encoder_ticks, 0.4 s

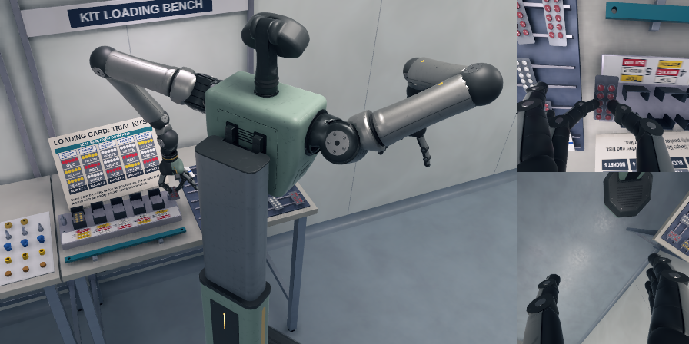R joints -27 128 32 129 -67 25 64, 410 -314 399, 0 0 -100, 0 100 0, 126, tips 0 -75 145, 23 74 147, 0 74 147, -23 74 147. L joints 50 110 -118 131 -25 -25 55, 108 457 102, 0 0 -100, -81 59 0, 11, tips 0 16 144, 23 -84 142, 0 -12 145, -23 -81 144. Torso joints 942. Base. Camera -956 -644 1312, 67 44 -60, 56 -83 1
1737,3509,2415,3514,1290,2331,2773,126,0,-75,145,23,74,147,0,74,147,-23,74,147,2613,3302,706,3542,1760,1765,2673,11,0,16,144,23,-84,142,0,-12,145,-23,-81,144,942,0,0,2048

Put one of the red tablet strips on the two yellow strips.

1735,3510,2415,3513,1291,2329,2773,126,0,-75,145,23,74,147,0,74,147,-23,74,147,2591,3407,599,3448,1898,1905,2496,0,0,5,140,23,-79,145,0,4,138,-23,-79,145,943,0,0,2048
